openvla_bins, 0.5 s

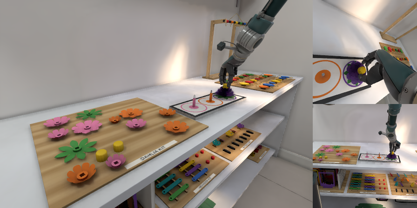R 334 -100 774, 2 94 34, -8 -34 94, 33, tips 15 22 125, 24 71 126, 6 71 125, -10 40 66, -21 39 60. Base. Camera 261, -2 -94 -35

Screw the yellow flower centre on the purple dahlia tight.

129 130 129 127 73 107 88 128 128 128 128 128 128 128 128 128 128 128 128 128 128 128 128 128 128
